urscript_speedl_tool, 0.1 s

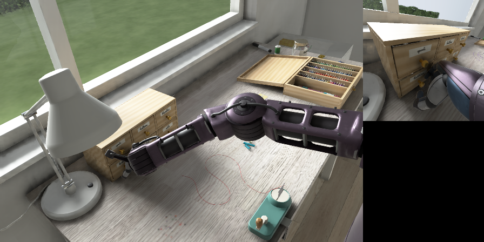R -212 609 607, -53 84 10, 18 0 98, 20, tips 13 17 90, 14 62 92, 5 37 62, -8 34 55, -18 33 50. Camera 641, -4 59 81, 100 8 0

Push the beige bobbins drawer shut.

speedl(in_tool([-0.045, -0.041, -0.081, 0.00, 0.00, 0.00]), a=5)
rq_move(183)
set_thumb([-0.005, -0.024, -0.005])
set_index([-0.001, 0.030, -0.011])
set_middle([0.000, 0.000, 0.000])
set_ring([0.000, 0.000, 0.000])
set_little([0.000, 0.000, 0.000])
